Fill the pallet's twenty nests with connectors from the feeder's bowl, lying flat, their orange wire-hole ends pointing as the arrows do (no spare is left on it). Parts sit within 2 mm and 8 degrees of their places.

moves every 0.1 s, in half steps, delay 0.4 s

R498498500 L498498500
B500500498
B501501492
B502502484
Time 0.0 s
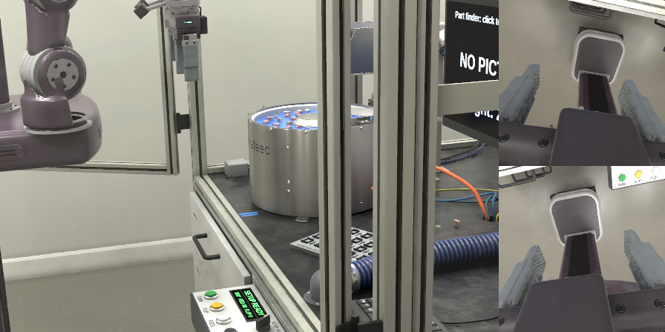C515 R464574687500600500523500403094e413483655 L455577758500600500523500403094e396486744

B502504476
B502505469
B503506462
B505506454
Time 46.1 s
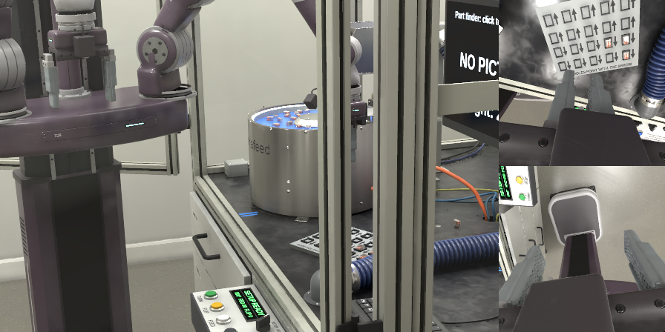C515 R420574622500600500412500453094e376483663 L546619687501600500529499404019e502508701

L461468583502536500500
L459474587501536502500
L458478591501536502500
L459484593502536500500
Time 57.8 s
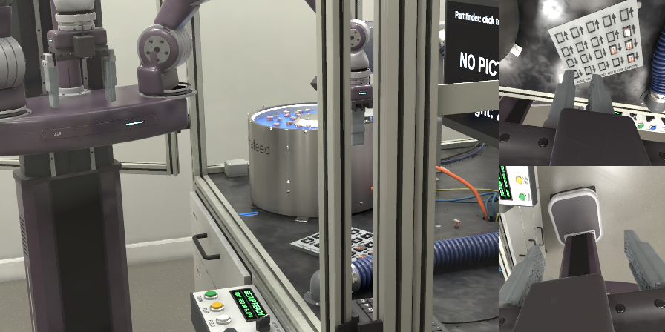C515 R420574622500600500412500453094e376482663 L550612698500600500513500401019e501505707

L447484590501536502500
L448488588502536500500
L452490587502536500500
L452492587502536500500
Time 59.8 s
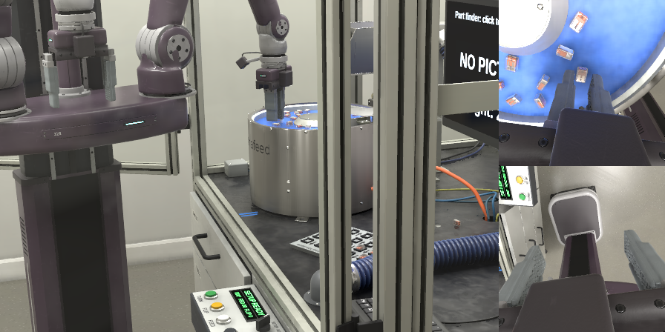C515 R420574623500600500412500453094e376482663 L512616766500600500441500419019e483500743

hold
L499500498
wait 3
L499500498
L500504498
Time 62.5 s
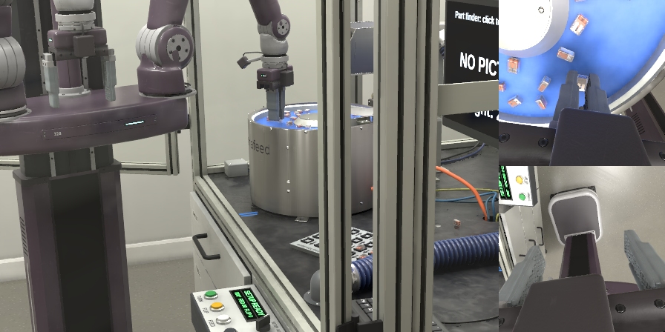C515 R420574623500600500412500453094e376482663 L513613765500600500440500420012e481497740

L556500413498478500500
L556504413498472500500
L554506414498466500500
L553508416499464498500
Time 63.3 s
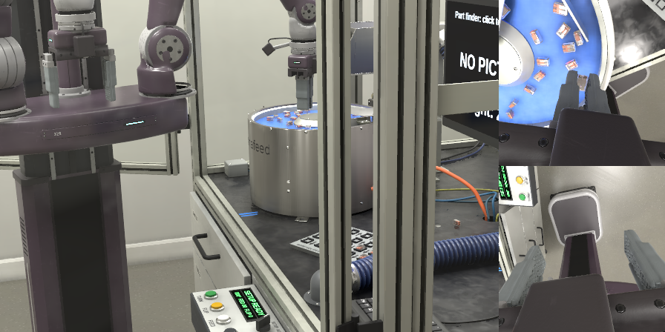C515 R420574623500600500412500453094e376482663 L532605736499600501465501407012e489496724

L553518418499464498500
L551522418499466498500
L546526419499466498500
L545532422499464498500
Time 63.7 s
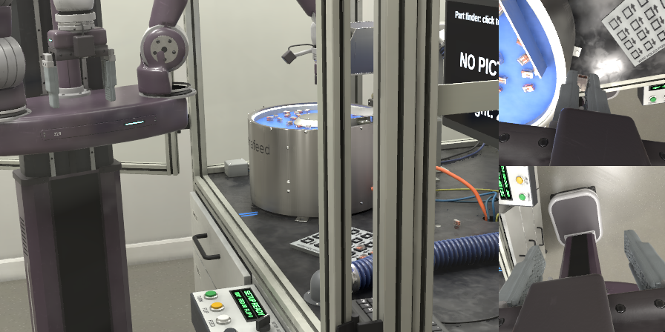C515 R420574622500600500412500453094e376482663 L545607716499600501494501400012e497501716

L543540426499464498500
L542548430499464498500
L541556434499464498500
L540564438499464498500
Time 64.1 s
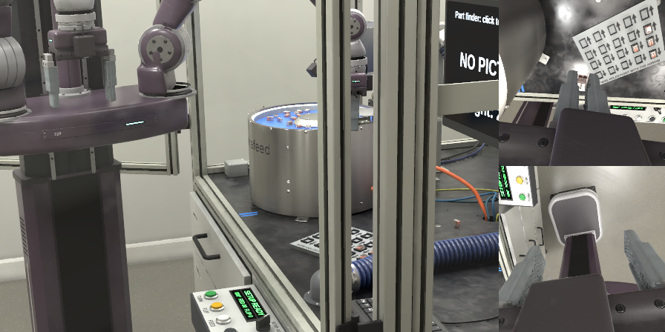C515 R420574622500600500412500453094e376482663 L555612701499600501517501401012e506509707

L535574447499464498500
L531580456499466498500
L523588466499470498500
L517592473499476498500
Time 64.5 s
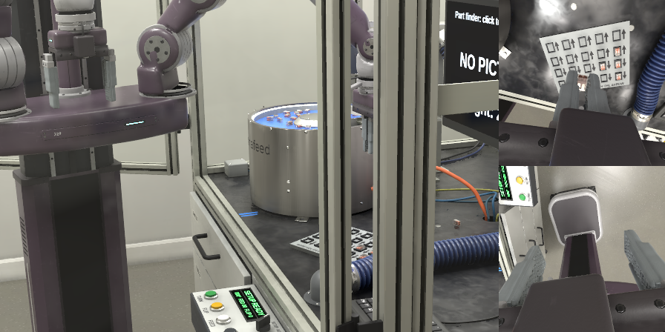C515 R420574622500600500412500453094e376482663 L565625685499600501545502411012e515523699

L511592478499482498500
L508588483499490498500
L503576488499496498500
L499564494499498498500
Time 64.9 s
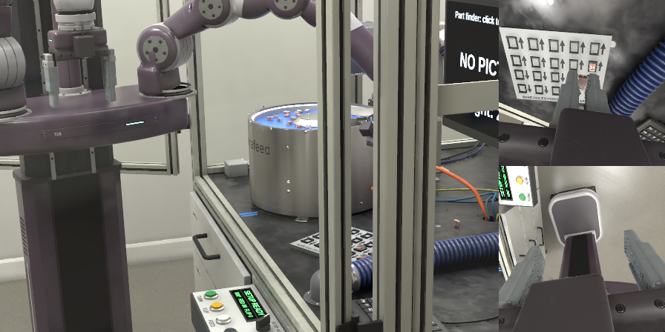C515 R420574622500600500412500453094e376482663 L571641678499600501562502422012e521541693

L499546498
L498530500
L498514500
hold
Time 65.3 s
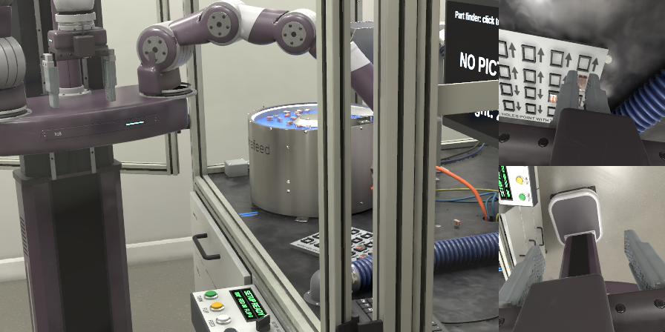C515 R420574622500600500412500453094e376482663 L573659674499600501567501426012e524557691

hold
hold
L498498501
hold
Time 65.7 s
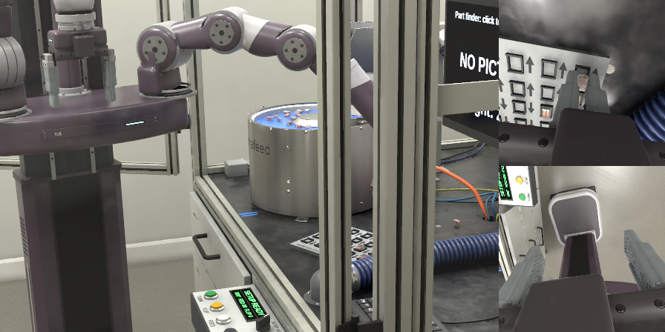C515 R420574622500600500412500453094e376482663 L573664674499600500568500426012e524561691

L497498503
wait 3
L498498501
L498502501
L500506502
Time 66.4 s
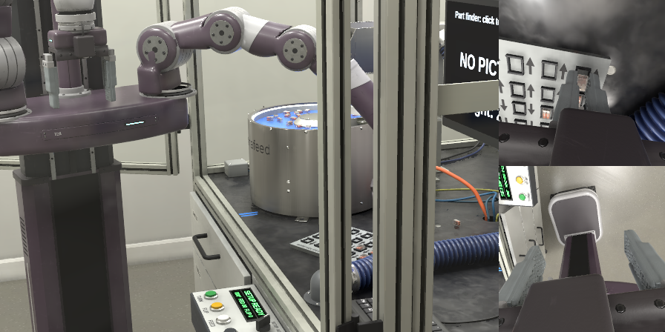C515 R420574622500600500412500453094e376482663 L573665674499600500568500426012e524561691

L500506502
L500504500
L500504500
hold
L498500501
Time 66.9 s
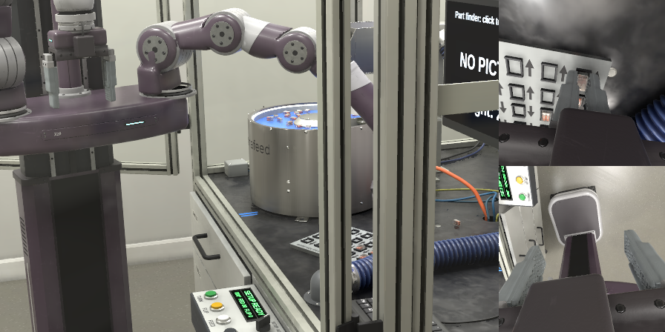C515 R420574622500600500412500453094e376482663 L573666674499600500568501426012e524563691

hold
hold
hold
hold
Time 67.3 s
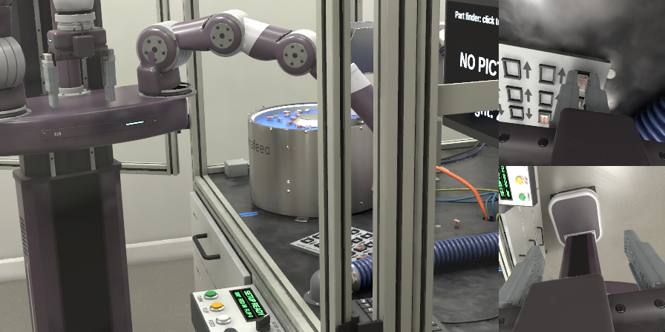C515 R420574622500600500412500453094e376482663 L573667674500600500568500426012e524563691

L496500501
hold
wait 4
L498496501500500500515
L498496501500500500507
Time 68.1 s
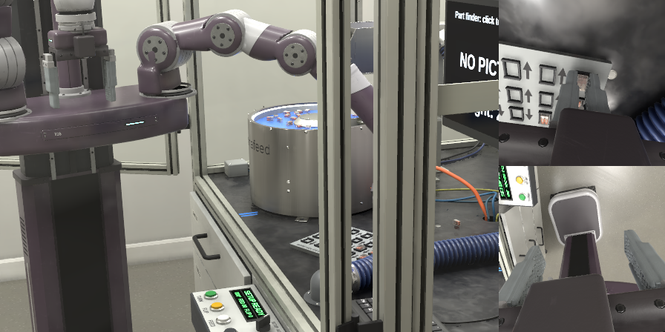C515 R420574622500600500412500453094e376482663 L573667674499600500568500426012e524563691

hold
L498498500
hold
hold
hold
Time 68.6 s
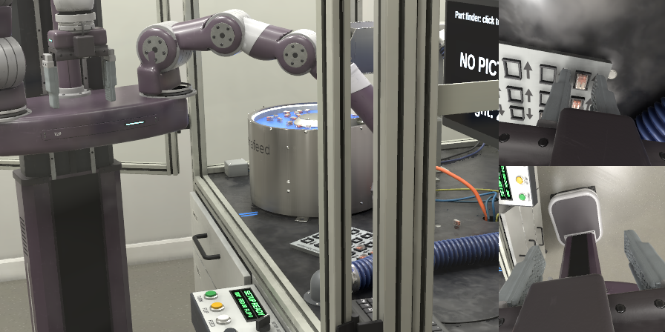C515 R420574622500600500412500453094e376482663 L573667674499600500568501426019e524563691

L498486501
L498474501
L498456501
L497440503
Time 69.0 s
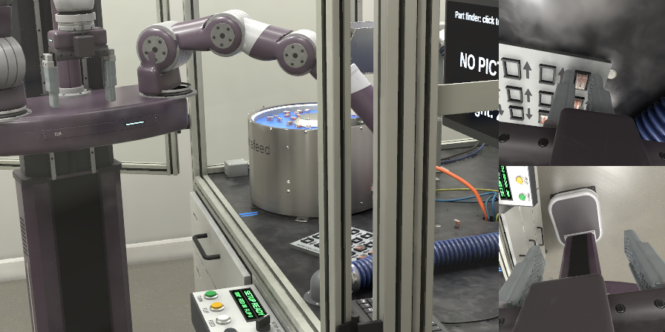C515 R420574622500600500412500453094e376482663 L573667674499600500568501426019e524563691

L496422507500498500500
L493410511500494500500
L492406517500490500500
L490406524500486500500
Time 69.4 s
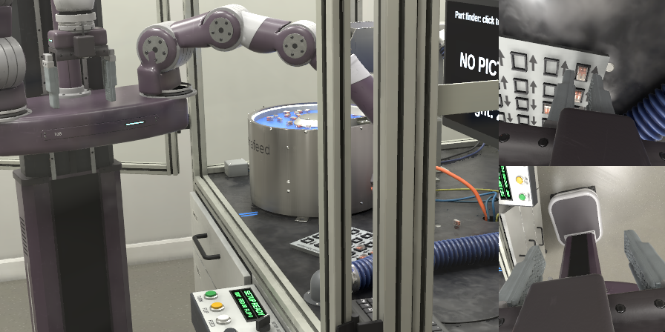C515 R420574622500600500412500453094e376482663 L573658674500600500568500426019e523555691

L486408534500480502500
L483410543501474502500
L482416557501472502500
L480422567500472502500
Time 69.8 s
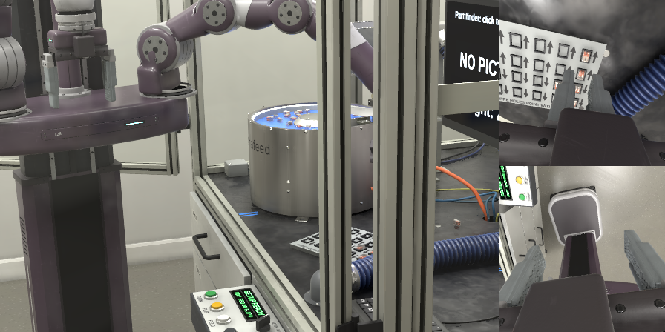C515 R420574622500600500412500453094e376482663 L572639678501600500573499431019e520537694

L473432576500470502500
L470438581502470500500
L469450585502470500500
L469460587501470502500
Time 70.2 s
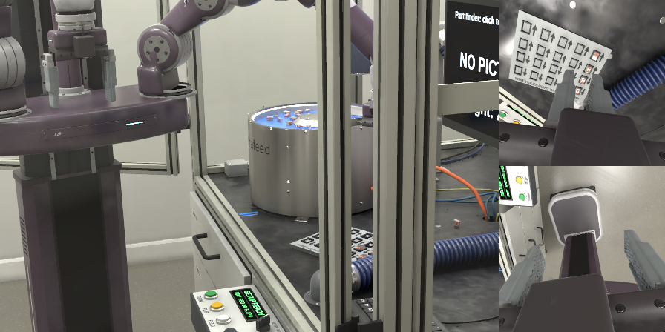C515 R420574622500600500412500453094e376482663 L569622689500600499585499447019e515522702

L470468591501470502500
L471474596501470502500
L469482595501470502500
L469488595502470500500
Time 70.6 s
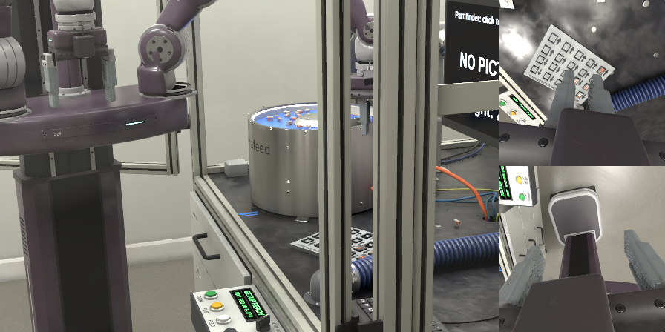C515 R420574622500600500412500453094e376482663 L563611707501600499594499467019e508511712

L468490597502470500500
L468488599502470500500
L468490599502470500500
L470490600500472500500
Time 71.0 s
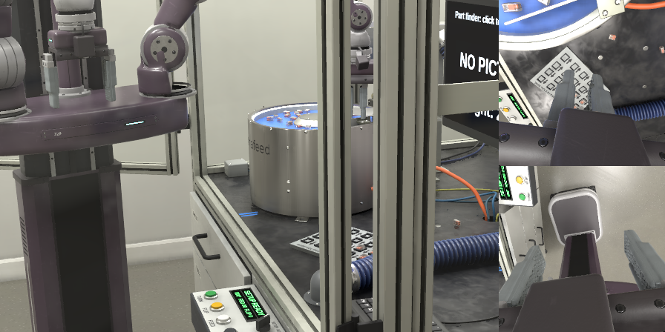C515 R420574622500600500412500453094e376482663 L556607730500600500600500491019e503506722

L472492600500472500500
L472492600502470500500
L472494600501472502500
L470494600501474502500
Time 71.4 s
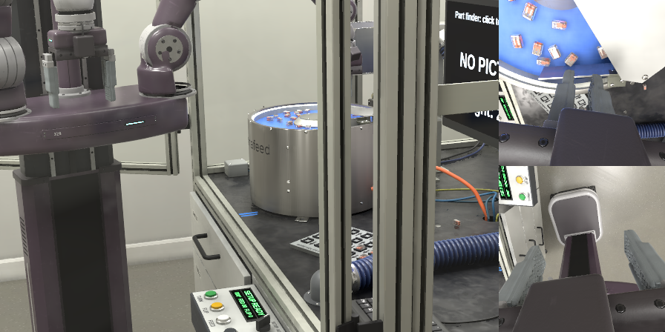C515 R420574623500600500412500453094e376482663 L550605748500600499599500510019e499504733

L468494599502480500500
L467496595502484500500
L473510588502490500500
L477528577502494500500
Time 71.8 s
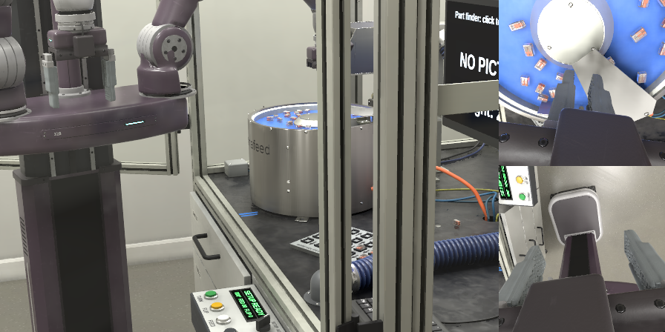C515 R420574623500600500412500453094e376482663 L544604772500600499595501532019e496505743

L483544552
L490550524
L494542507
L496528501
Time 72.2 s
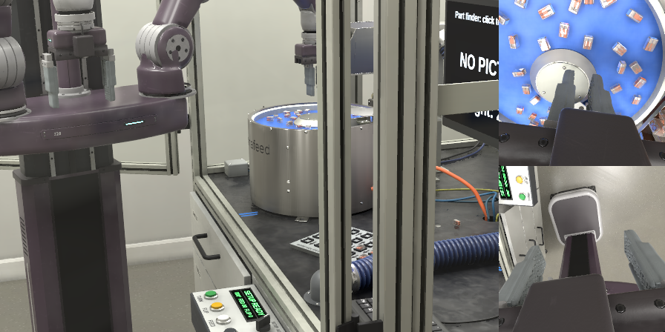C515 R420574623500600500412500453094e376482663 L539607788500600499592501538019e495510753

L498514500
hold
hold
hold
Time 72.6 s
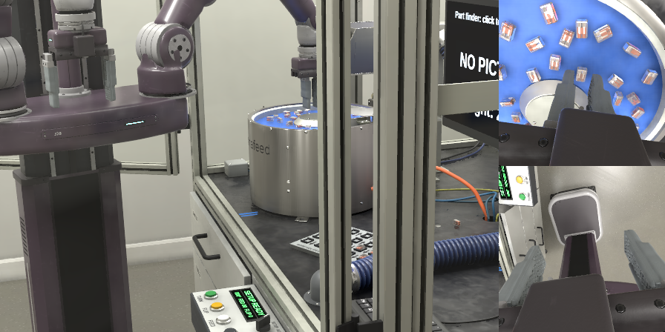C515 R420574623500600500412500453094e376482663 L537616792499600499592501538019e497515757

hold
L499498498
L499498496
hold
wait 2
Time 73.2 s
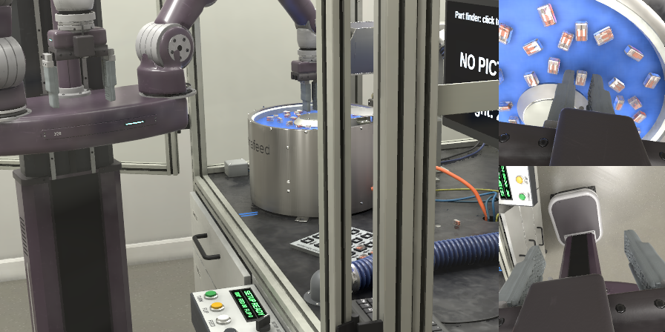C515 R420574623500600500412500453094e376482663 L538616792500600500592500538019e497515757

hold
L498504500
L499508498500498500500
L499508498
L500506500
L500506500
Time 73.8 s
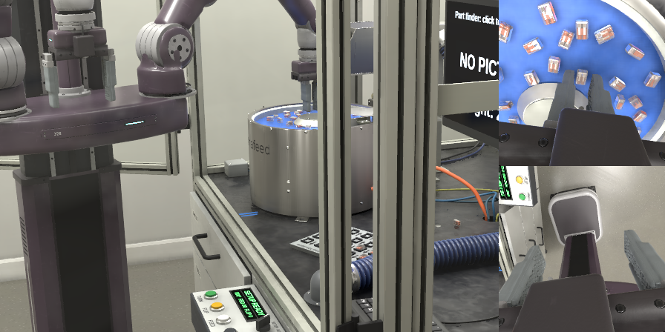C515 R420574623500600500412500453094e376482663 L538617792500600500592500538019e497515757

hold
hold
L498498500500500498490
hold
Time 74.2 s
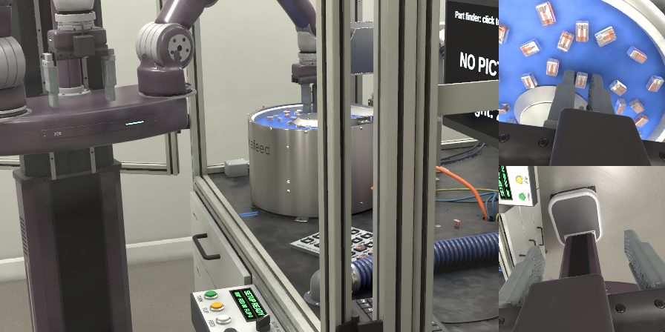C515 R420574623500600500412500453094e376482663 L538619792499600499592501539019e498517757

hold
hold
L497488497
L497474497
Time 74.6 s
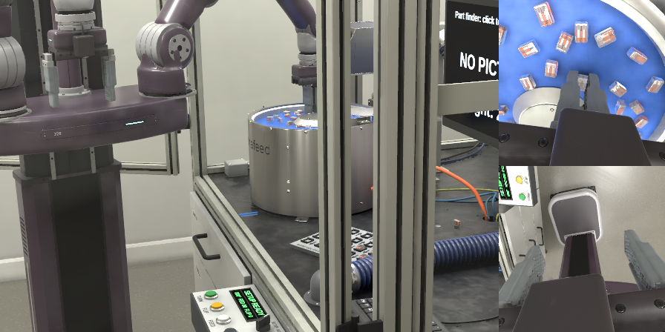C515 R420574623500600500412500453094e376482663 L538619792500600500592500539011e497517757

L499456498
L499442494
L500440467
L500446438500502502500
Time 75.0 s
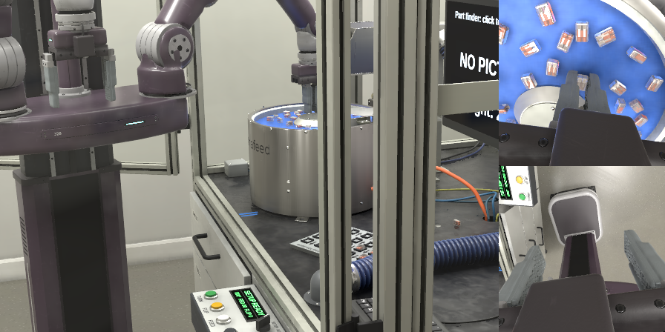C515 R420574623500600500412500453094e376482663 L538616792500600500592500539012e497515757

L504468415500508502500
L507488401500514500500
L506500397500518500500
L504506396498522501500
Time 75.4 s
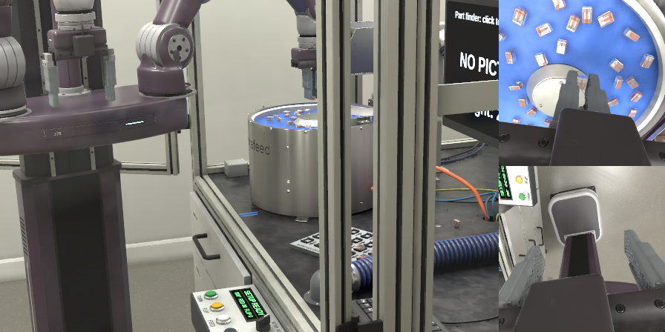C515 R420574623500600500412500453094e376482663 L538605785500600500592500539012e493507750

L504506396498526501500
L505506394498528500500
Re500502500 L505506392498530500500e507486452
L502506389498530500500
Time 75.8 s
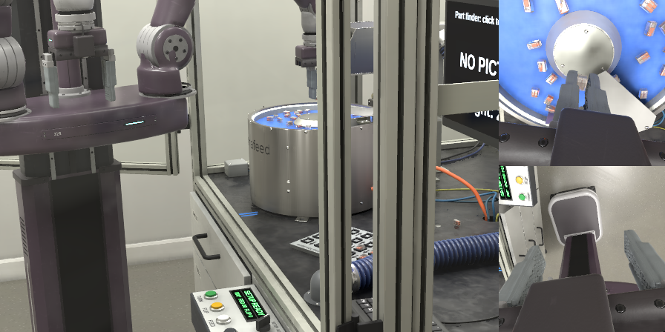C515 R420574623500600500412500453094e376482663 L540604764500600501596500526012e493502739

L503504392498530500500
L505504394498530500500
L504506396498530501500
L504508396498530501500
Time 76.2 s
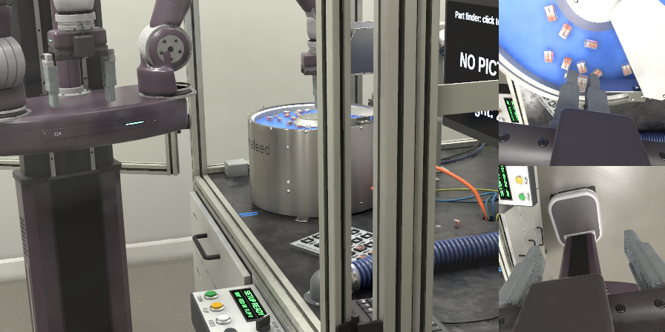C515 R420574623500600500412500453094e376482663 L541606741500600501600500505012e493499728

L506512397498530500500
L507516395498530500500
L504522396496530499500
L504528398496530499500
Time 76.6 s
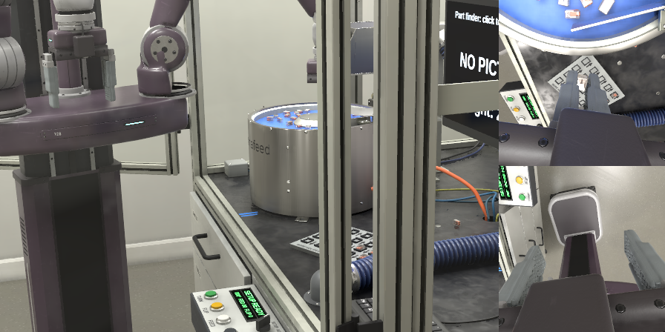C515 R420574623500600500412500453094e376482663 L542607718499600501599501483012e495499717

L505536402498530500500
L506544407498530500500
L504554415498530500500
L505564421498530500500
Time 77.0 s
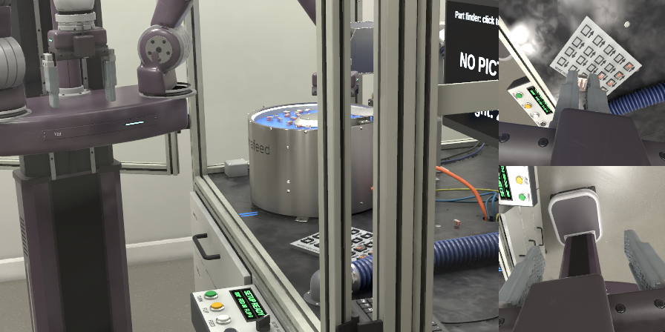C515 R420574622500600500412500453094e376482663 L544612697499600501592501462012e498503706

L505574429499528498500
L503582437497528497500
L500588449497524497500
L500592459498518500500
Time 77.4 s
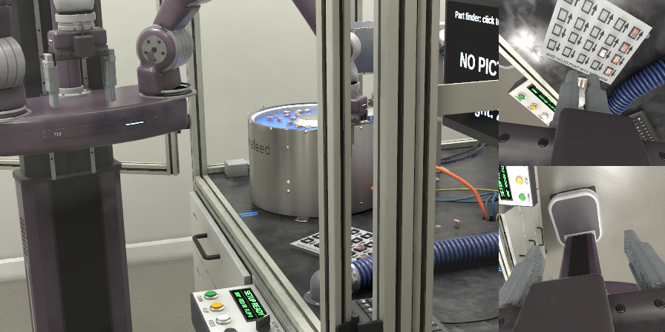C515 R420574622500600500412500453094e376482663 L546626676499600501580502440012e505513694

L499596471498512500500
L501596478499508498500
L501582488499506498500
L498566493
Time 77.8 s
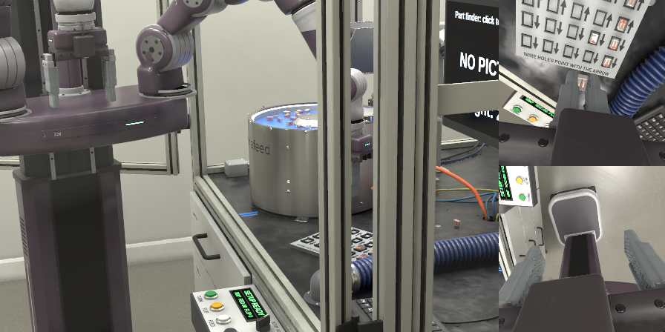C515 R420574622500600500412500453094e376482663 L546642666499600501571501429012e511528685

L495546497
L496530499
L496514501
hold
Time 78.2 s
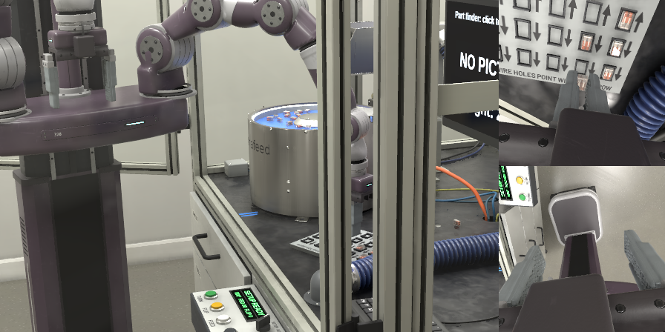C515 R420574622500600500412500453094e376482663 L546662663499600500568501426012e515544681

hold
L498498500
L498500500
L498502501
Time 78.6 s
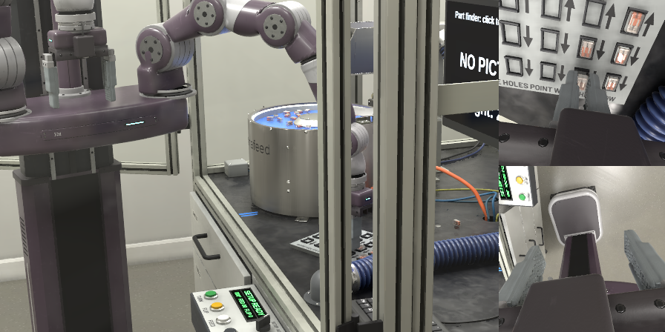C515 R420574622500600500412500453094e376482663 L546665663500600500568500426012e515547680

L498504501
L496506501
L496504499
L498502500
L498502500
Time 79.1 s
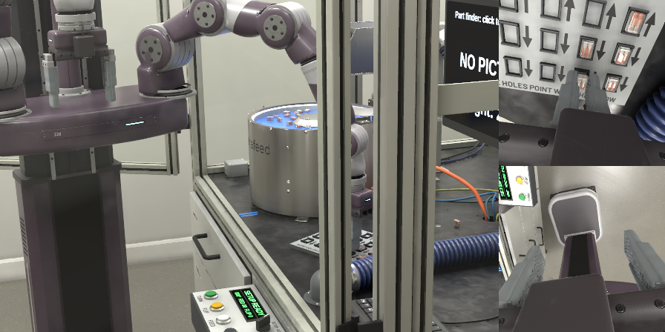C515 R420574622500600500412500453094e376482663 L546666663500600500568500426012e515548680

L498500501
hold
hold
hold
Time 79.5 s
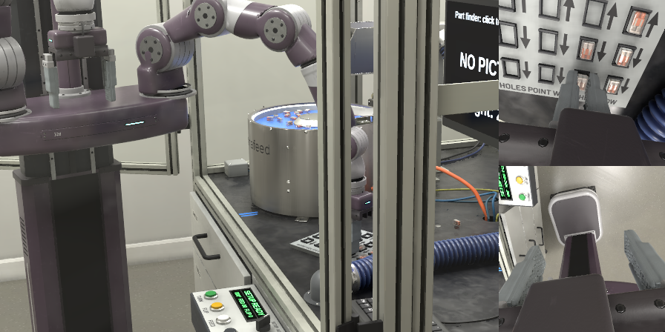C515 R420574622500600500412500453094e376482663 L546667663500600500568500426012e515549680

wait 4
L500498502
hold
L498498501
hold
hold
hold
L498498501
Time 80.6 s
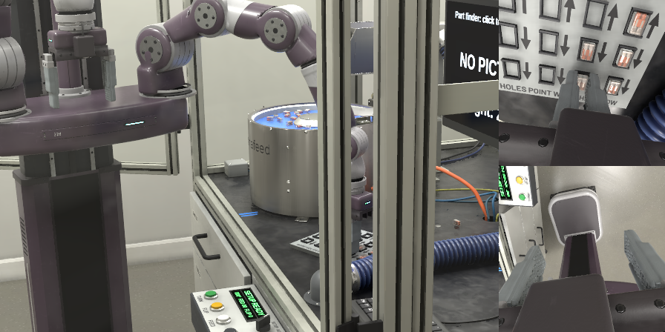C515 R420574622500600500412500453094e376482663 L546667663500600500568500426012e515549680

L497498503
hold
hold
L498498501500500500514
L498498501500500500506
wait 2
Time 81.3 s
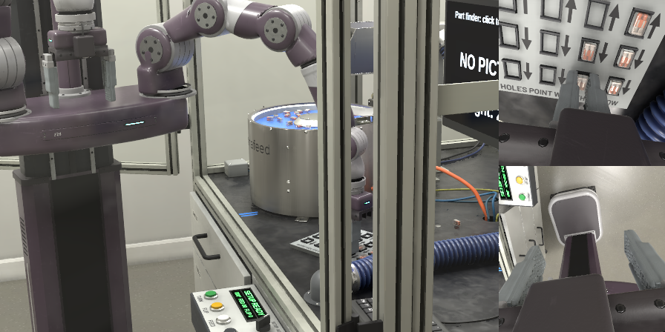C515 R420574622500600500412500453094e376482663 L546667663500600500568500426012e515549680

hold
hold
L498486500
L498474500
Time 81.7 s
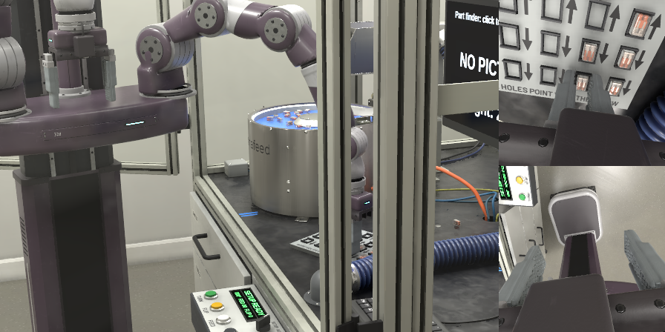C515 R420574622500600500412500453094e376482663 L546667663499600500568500426018e515549680

L498456500
L498442501
L497426505500502500500
L493416511500506500500
L491408519500514500500
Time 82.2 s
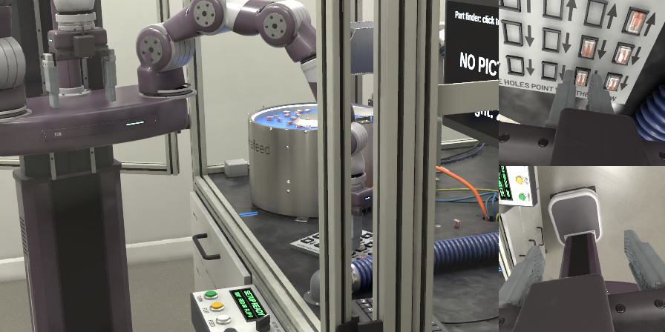C515 R420574622500600500412500453094e376482663 L546660663500600500568500426018e515545681

L491404529502520500500
L490408543502526500500
L489414553501530502500
L485422560501534502500
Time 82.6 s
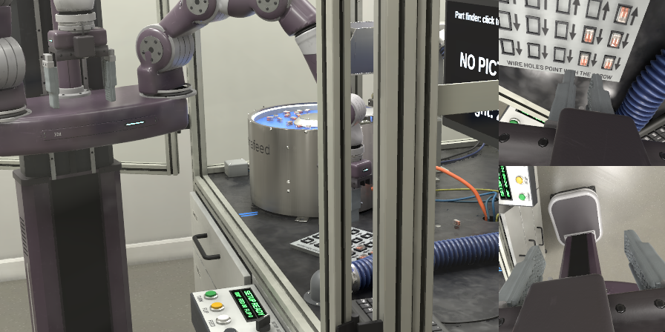C515 R420574622500600500412500453094e376482663 L545645665500600499564499423018e510529684

L484426568500536500500
L486434577502536500500
L488440584501536502500
L487450587501536502500
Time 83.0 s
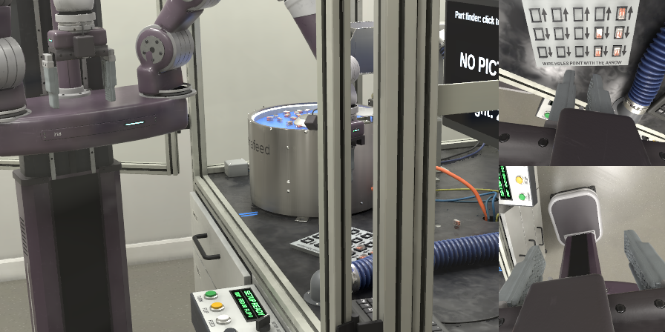C515 R420574622500600500412500453094e376482663 L543626676500600500545500411018e504514693

L485460589502536500500
L484470593502536500500
L483476597502536500500
L482480601502536500500
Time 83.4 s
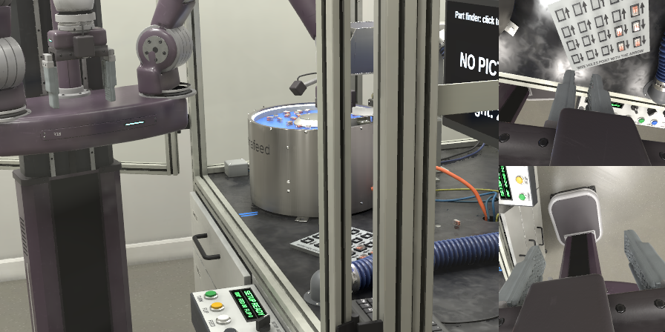C515 R420574622500600500412500453094e376482663 L540613695500600499517499401018e497503704

L480482602502536500500
L478484600502534500500
L479486598502534500500
L479486598504536501500
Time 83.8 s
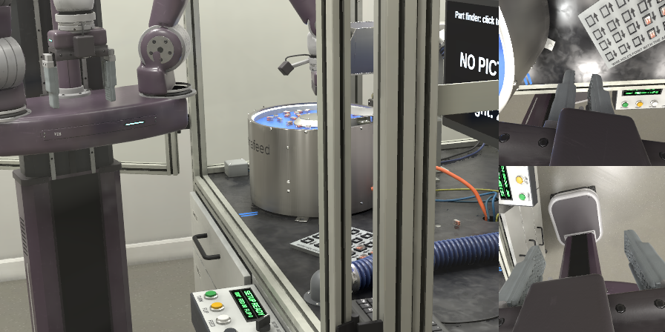C515 R420574622500600500412500453094e376482663 L537608716500600499490499401018e492498715

L479488598504536501500
L480488598502536499500
L482490599502536499500
L480490600502534500500
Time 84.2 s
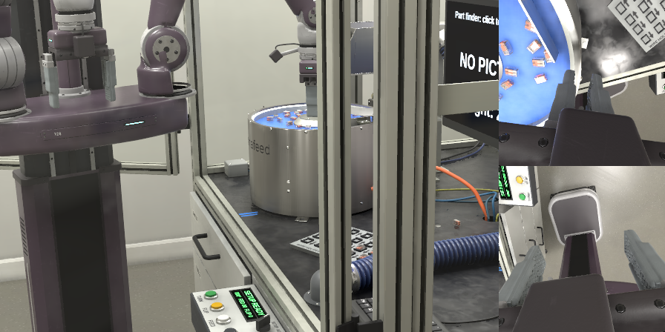C515 R420574623500600500412500453094e376482663 L533606734500600499468499405018e488496725

L480492602502532500500
L480492602504526501500
L479496598504520501500
L480510590502512500500
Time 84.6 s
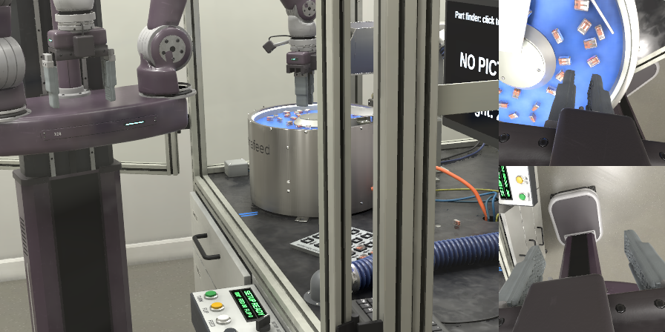C515 R420574623500600500412500453094e376482663 L529604755500600499444499417018e486496734

L485528581502508500500
L489544555
L493552527
L498544510
